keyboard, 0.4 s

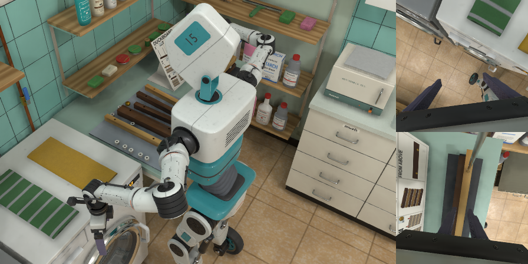R 187 1331 1857, 1 100 0, 86 0 -52, 35. L -277 1307 771, 0 100 -1, -9 1 100, 128. Base. Camera 2254, 3 71 71, 100 -5 0

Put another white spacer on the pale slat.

R> d3 r15 s4
